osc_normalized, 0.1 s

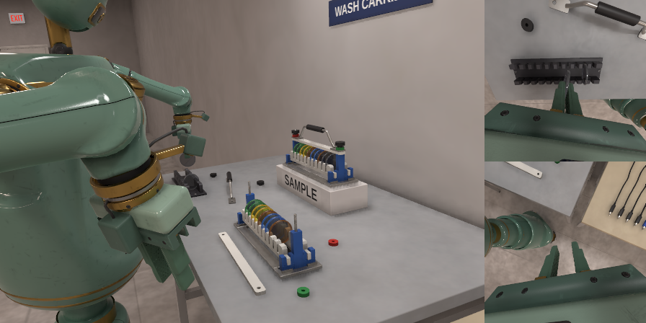R 329 -317 202, 14 27 -95, 88 -48 0, 26. L 109 637 134, 0 1 -100, 20 -98 -1, 4. Base. Camera 466 -705 434, -11 96 -24, 99 9 -8

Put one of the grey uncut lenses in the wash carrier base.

[0.000, 0.000, 0.000, 0.000, 0.000, 0.000, 0.53, 0.085, -0.140, 0.025, 0.007, 0.001, -0.176, 1.00, 0.000, 0.000, 0.000]
